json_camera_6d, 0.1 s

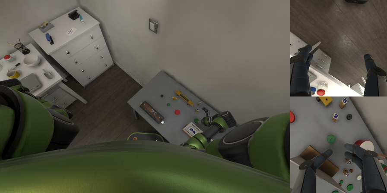R 459 187 893, 25 17 95, 95 -24 -21, 28, tips 0 -23 145, 12 23 147, -12 21 146. L -721 99 790, 0 39 92, -8 92 -39, 126, tips 0 75 145, 12 -74 147, -12 -74 147. Base. Camera 1029, 0 -39 -92
{"right": {"position": [0.459, 0.187, 0.893], "rotation": [-0.191, -0.957, 0.220, 0.949, -0.237, -0.209], "gripper": 0.028, "thumb": [0.000, -0.023, 0.145], "index": [0.012, 0.023, 0.147], "middle": [-0.012, 0.021, 0.146]}, "left": {"position": [-0.721, 0.099, 0.790], "rotation": [0.997, 0.069, -0.031, -0.076, 0.918, -0.389], "gripper": 0.126, "thumb": [0.000, 0.075, 0.145], "index": [0.012, -0.074, 0.147], "middle": [-0.012, -0.074, 0.147]}, "base": [0.000, 0.000, 0.000]}

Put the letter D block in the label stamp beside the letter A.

{"right": {"position": [0.506, 0.239, 0.897], "rotation": [0.270, -0.948, 0.171, 0.934, 0.214, -0.288], "gripper": 0.028, "thumb": [0.000, -0.024, 0.145], "index": [0.012, 0.022, 0.147], "middle": [-0.012, 0.021, 0.146]}, "left": {"position": [-0.721, 0.099, 0.790], "rotation": [0.997, 0.070, -0.029, -0.076, 0.918, -0.389], "gripper": 0.126, "thumb": [0.000, 0.075, 0.145], "index": [0.012, -0.074, 0.147], "middle": [-0.012, -0.074, 0.147]}, "base": [0.000, 0.000, 0.000]}
